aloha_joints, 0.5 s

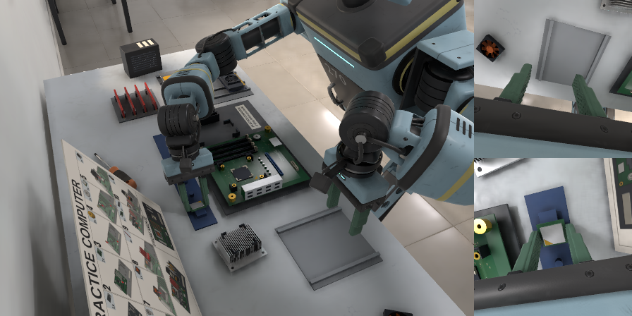R joints 107 -1 -79 59 -96 74 -33, 584 101 21, 0 35 -94, 100 0 0, 37. L joints 120 79 -71 126 101 -105 48, 383 374 172, 0 0 -100, 1 -100 0, 60. Torso joints 357. Base. Camera 739 734 732, -29 -69 -66, -92 40 -2
[2.088, 1.386, -1.236, 2.198, 1.758, -1.826, 0.841, 0.55, 1.864, -0.014, -1.385, 1.028, -1.681, 1.298, -0.579, 0.33, 0.357, 0.000, 0.000, 0.000]

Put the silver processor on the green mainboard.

[2.088, 1.386, -1.236, 2.198, 1.758, -1.826, 0.841, 0.55, 1.916, 0.013, -1.361, 1.081, -1.656, 1.351, -0.531, 0.29, 0.357, 0.000, 0.000, 0.000]
